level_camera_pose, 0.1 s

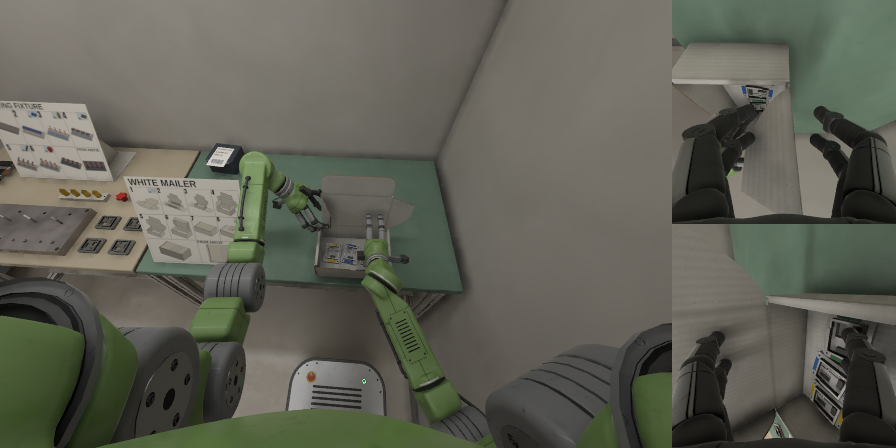R 119 694 409, 5 57 82, -3 82 -57, 126, tips 18 -74 147, 18 73 148, -18 77 142, -18 -74 146. L -44 645 467, 63 78 -4, 7 -1 100, 66, tips 19 41 147, 18 -41 147, -18 -43 147, -18 41 147. Base. Head 4 56. Camera 1644, 0 83 56, 100 0 0
R530673352505557582497582443126t500500500i500500500m500500500r500500500 L489661367563578496507499600066t500500500i500500500m500500500r500500500 B500500500 E500500

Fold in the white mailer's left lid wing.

R530678351505557582497582443126i500526485m500519490 L489662367563578496507500600066t500501500m500501500
